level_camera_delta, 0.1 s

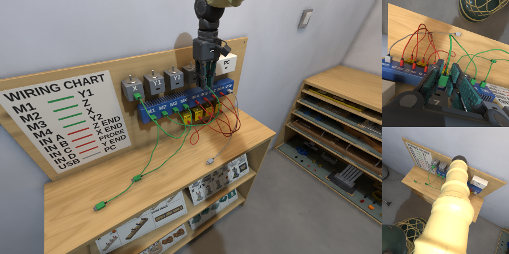R 53 279 593, 0 100 0, -84 0 -55, 19. Camera 1387, 0 64 77, 100 -1 0

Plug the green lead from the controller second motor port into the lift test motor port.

R496500507500500500481
